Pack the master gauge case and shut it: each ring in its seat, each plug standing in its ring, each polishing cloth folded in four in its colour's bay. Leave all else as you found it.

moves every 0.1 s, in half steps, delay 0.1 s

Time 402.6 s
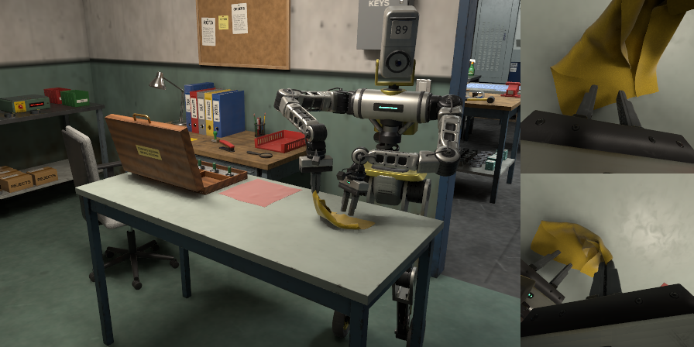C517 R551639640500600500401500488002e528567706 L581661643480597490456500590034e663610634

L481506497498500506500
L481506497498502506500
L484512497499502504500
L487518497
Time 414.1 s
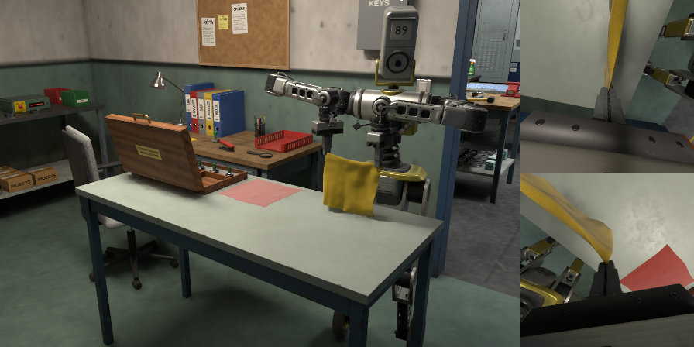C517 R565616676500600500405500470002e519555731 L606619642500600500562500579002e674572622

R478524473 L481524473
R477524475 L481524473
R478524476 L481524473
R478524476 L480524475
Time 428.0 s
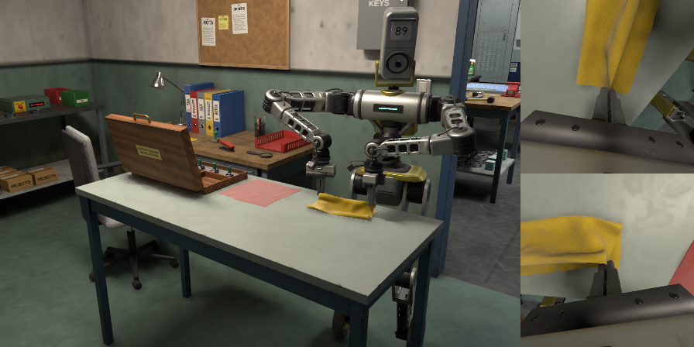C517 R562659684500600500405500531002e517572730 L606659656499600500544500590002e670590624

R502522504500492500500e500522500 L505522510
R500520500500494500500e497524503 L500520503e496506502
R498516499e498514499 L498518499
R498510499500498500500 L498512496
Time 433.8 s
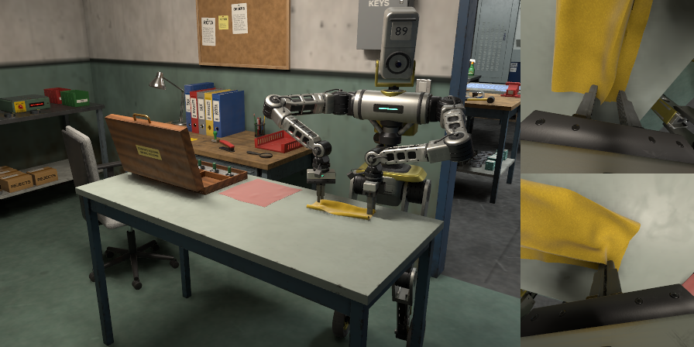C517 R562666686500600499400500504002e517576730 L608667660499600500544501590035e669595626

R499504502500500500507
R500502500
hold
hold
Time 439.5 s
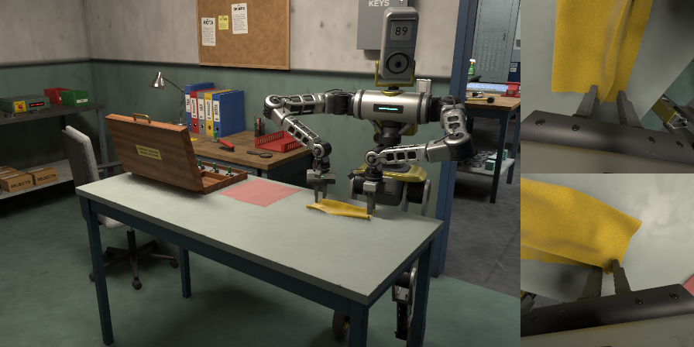C517 R562667686500600499400500504019e517577730 L608667660500600500544501590035e669595626

R500504500500500500506
hold
R500502500
R500504500
hold
hold
hold
hold
hold
R500502500
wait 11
R500504500
hold
R500502500
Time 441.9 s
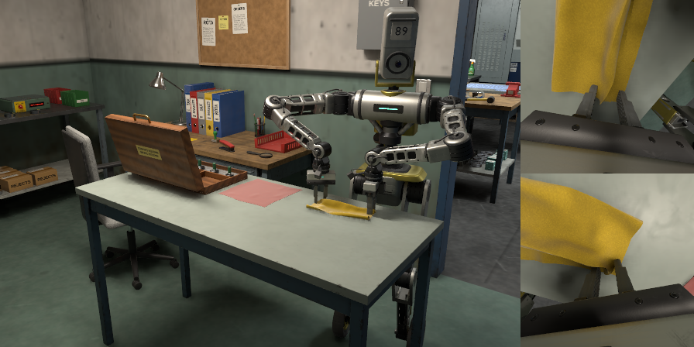C517 R562667686500600499400500504025e517577730 L608667660499600500544501590035e669595626

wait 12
R500504500
hold
R500502500
hold
hold
hold
hold
hold
hold
hold
hold
hold
R500504500
hold
R500502500501500498505
hold
hold
R500500503
R500500503500500500506
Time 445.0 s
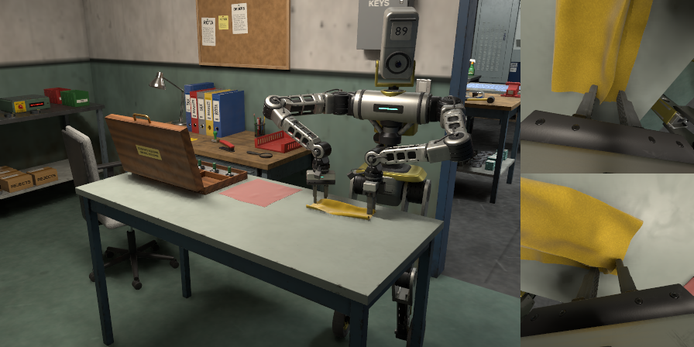C517 R562667686500600499400500504030e517577730 L608667660500600500544501590035e669595626

hold
hold
R500502500
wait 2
R500492500 L502494501
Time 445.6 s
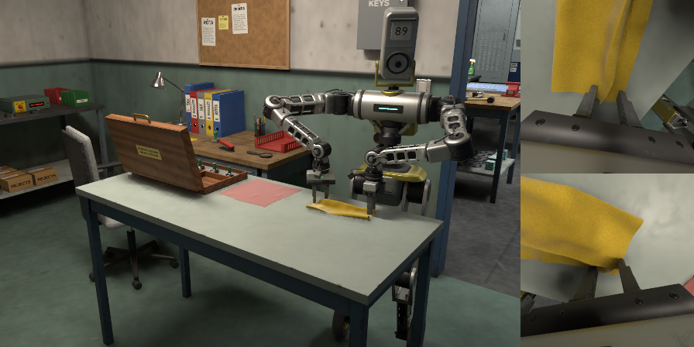C517 R562667686500600499400500504036e517577731 L608667660500600500544501590035e669595626

R499478502 L502482501501500498500
R500464500 L500470500
R500458500502500501500 L500464500
R498454499502502501500 L498460499
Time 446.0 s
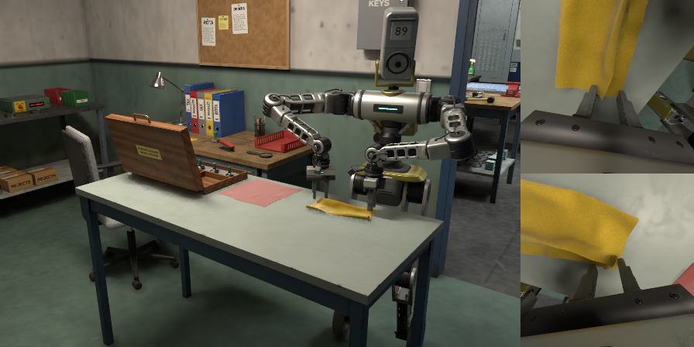C517 R562660687500600500400500504036e516574733 L608662660500600500544500590035e669592625

R498454496500506500504 L497458497501498498500
R497454492500512500500 L497456495501494498500
R495456488500516500506 L497458492500490500500
R493458486501520498500 L496460486500486500500
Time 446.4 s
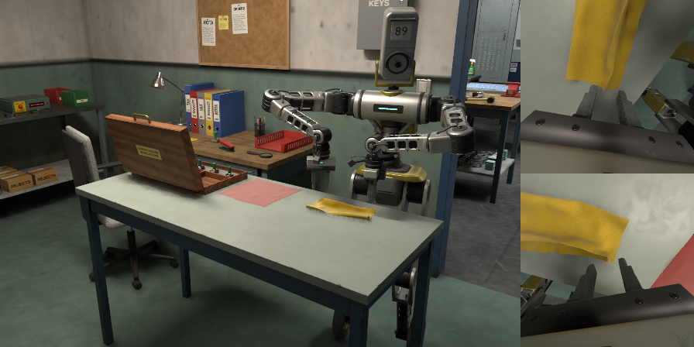C517 R562650685500600499401500512046e516570735 L607652659500600500540499592035e670587624

R489458485503524500509 L495462485500482500500
R489460482502528501500e502478501 L493462483500480500500
R490464481500526500506e503478497 L492462482500478500500e500476497
R492468482500524500500 L493466483500480500500
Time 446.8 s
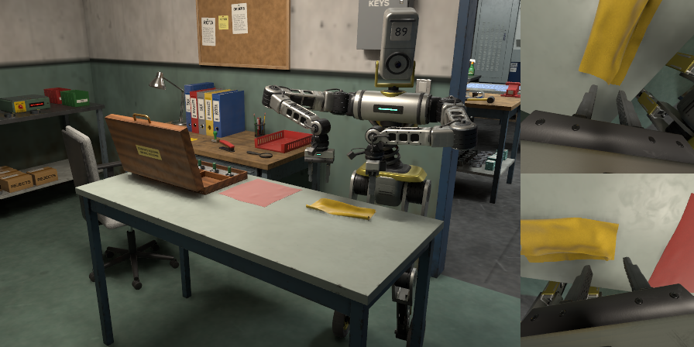C517 R559641681500600500405500531061e516566735 L606644655500600501526499597035e670583623

R493472486500522500503 L494470489500482500500
R496478489500516500500 L497480492500486500500
R495484490499510502500 L495484493500490500500
R497492495500506500500 L497492495
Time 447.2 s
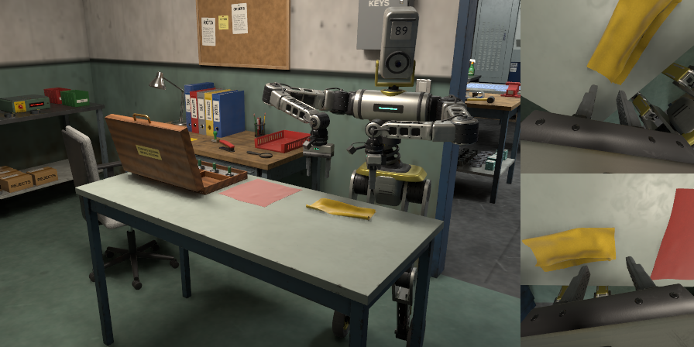C517 R558636679499600500410500543064e517564735 L605638653500600501515499599035e670580623

hold
hold
R500500500
L499502502500500500503
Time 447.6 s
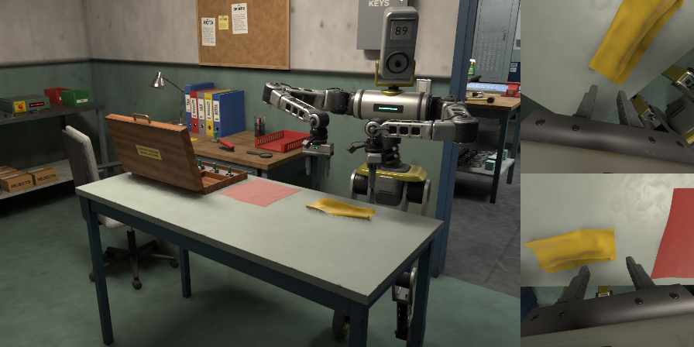C517 R558636678500600500410500544064e517564735 L605638653500600501515499599035e670580623

R492500503 L495510506500504500500
R485500508 L488518511498508499493
R477500512 L478524516498510499500
R473498513 L470528519500514500491
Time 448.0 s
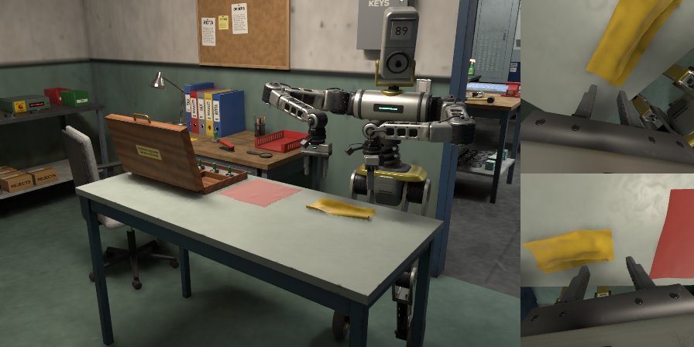C517 R555636680500600500410500544064e516564738 L602641655501600500520500598031e667582624

R470498514499500502500 L468530522500516500500
R470498514 L468532525500516500497
R471498515 L468532528499514502500
R475498513 L469534526499514502500
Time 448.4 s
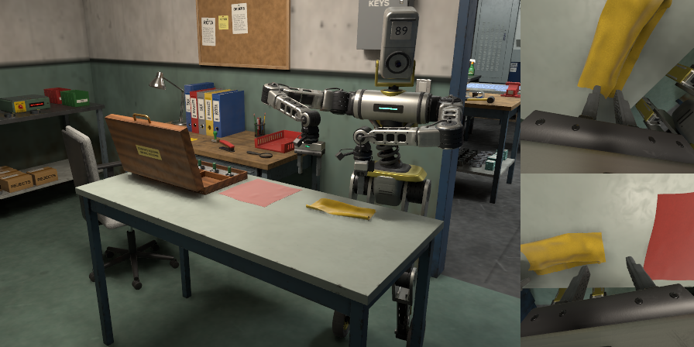C517 R548635683499600500410500544064e515566745 L595648660501600500531500595025e658586628

R485500508 L469532524500516500500
L470532522502516501500
L479538519500512500500
L485544514499508502503
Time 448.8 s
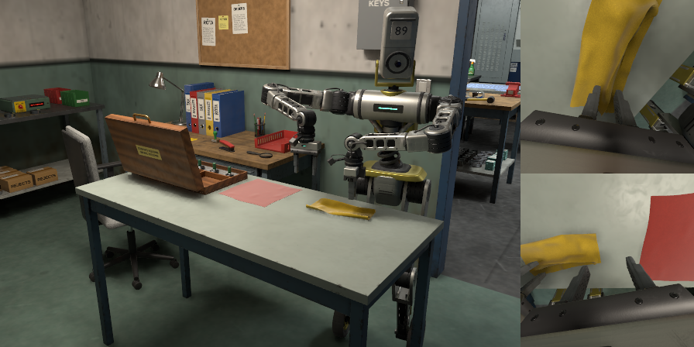C517 R546635684499600500410500544064e515566747 L589656665501600500541500591025e651590632

L491544508499506502500
L495540503500504500495
L496532502e496510505
L499522502
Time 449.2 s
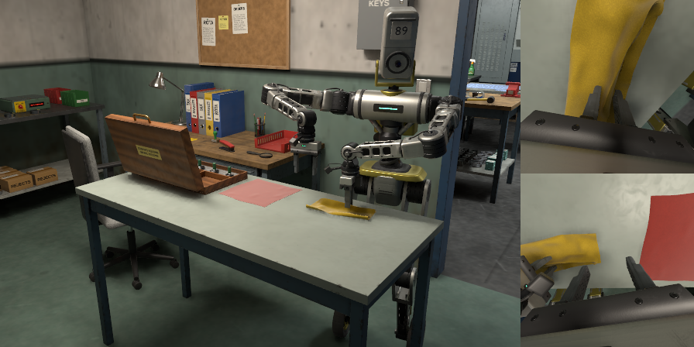C517 R546635684499600500410499544064e515566747 L587665666501600500544500590023e649594634

hold
L500502500
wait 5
L500502500
L500504500
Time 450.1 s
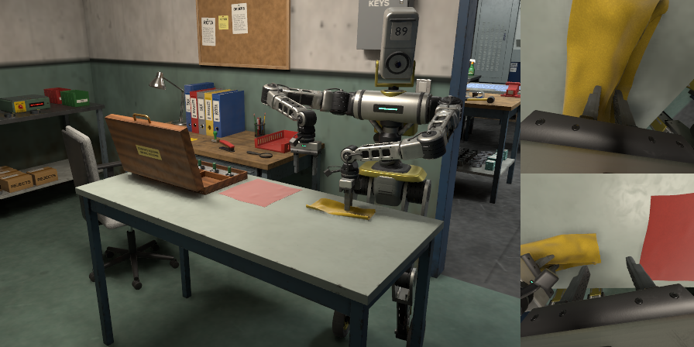C517 R546635684499600500410499544064e515566747 L587666667501600500544500590023e649595634

L502506501
hold
L500504500
hold
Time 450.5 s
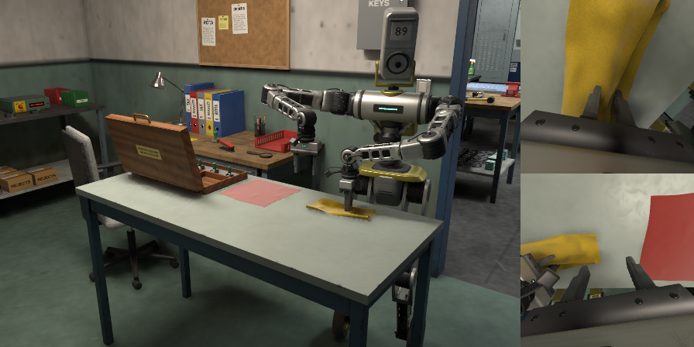C517 R547635684499600500410499544064e515566747 L587667667501600500544500590023e649595634

hold
R500500500
L500498500
L500494500
L501488498
L500480497502500501500
L498478496
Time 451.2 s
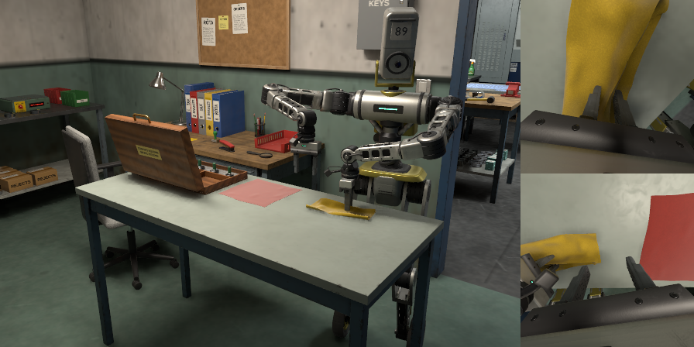C517 R547635684499600500410499544064e515566747 L587665667500600500544500590023e650594634

L494486489
L492498485
L494514489
L497522497
